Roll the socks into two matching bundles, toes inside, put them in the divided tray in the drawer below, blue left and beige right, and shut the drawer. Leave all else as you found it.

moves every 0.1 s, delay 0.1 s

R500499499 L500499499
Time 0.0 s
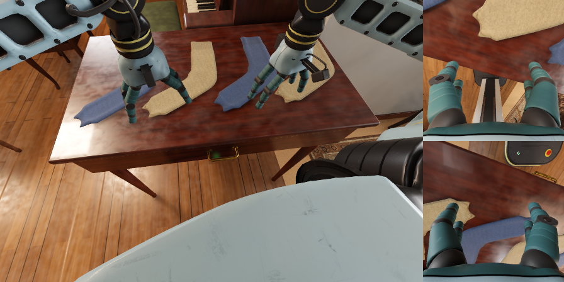C561 R541583336500600500410500457112t519434631i519566631m481566631r481434631e608543301 L468576320500600500591500542112t519566631i519434631m481434631r481566631e409531272 E475561

E510499
E535495
L499500498 E566491
E586489
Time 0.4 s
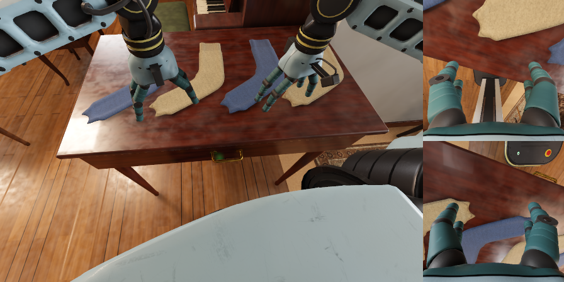C560 R549583332500600500406500465112t519434631i519566631m481566631r481434631e612543292 L474576322500600500594500535112t519566631i519434631m481434631r481566631e412531279 E479561

E585489
E562492
hold
hold
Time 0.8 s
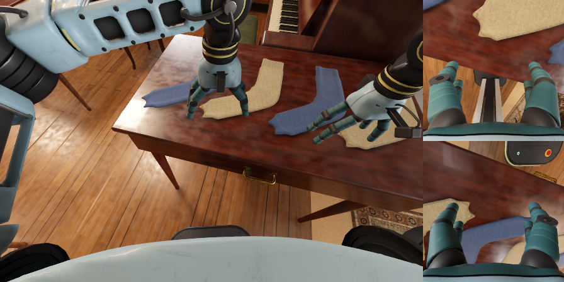C558 R578584309500600500400500497112t519434631i519566631m481566631r481434631e625544251 L504577324500600500600500503112t519566631i519434631m481434631r481566631e431532304 E498558

hold
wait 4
R499500499
L499500499
Re500495500 Le500497501
